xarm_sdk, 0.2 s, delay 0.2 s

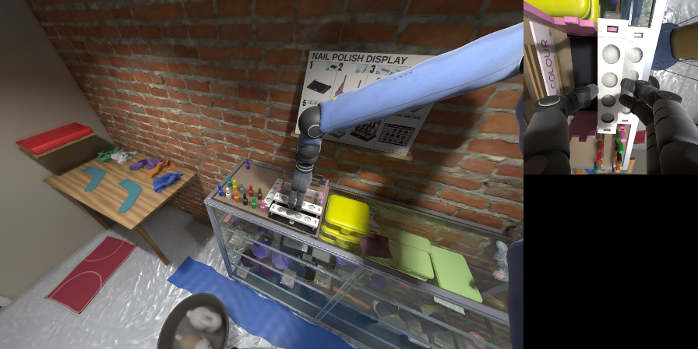R 634 -158 1199, 0 0 -100, -91 42 0, 35, tips 0 -32 176, 15 26 178, -15 26 178. Base. Head 0 40. Camera 142 -6 1768, 76 0 -65, 0 -100 0
arm.set_servo_cartesian([633.7, -157.6, 1198.8, 179.8, -0.1, -115.1])
arm.set_gripper_position(198)
arm.move_thumb(0.0, -32.2, 176.5)
arm.move_index(15.2, 25.7, 177.9)
arm.move_middle(-15.2, 26.0, 178.0)
base.move(0.0, 0.0, 0.0)
head.move(0.0, 40.2)

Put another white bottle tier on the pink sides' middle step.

arm.set_servo_cartesian([633.7, -157.7, 1198.1, 179.7, -0.2, -115.1])
arm.set_gripper_position(257)
arm.move_thumb(0.0, -37.8, 176.8)
arm.move_index(15.2, 30.2, 178.1)
arm.move_middle(-15.2, 30.9, 178.1)
base.move(-0.1, 0.0, 0.0)
head.move(0.1, 40.1)
